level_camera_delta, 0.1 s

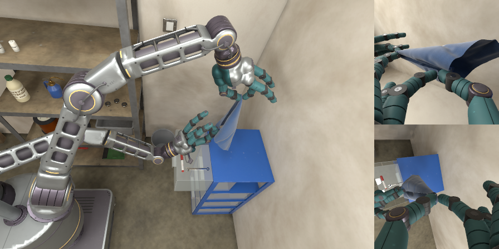R 316 622 620, 50 85 14, 86 -49 -14, 0, tips 0 -13 233, 37 125 232, 0 14 236, -37 125 232. L 256 886 613, 82 -53 23, 50 85 15, 0, tips 0 18 230, 37 -128 231, 0 -10 231, -37 -124 232. Camera 2049, 10 81 58, 99 -13 0

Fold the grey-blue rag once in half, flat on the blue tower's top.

R500500500t500516493i500500500m500476489r500500500 Lt500490496i500503501m500512495r500500500
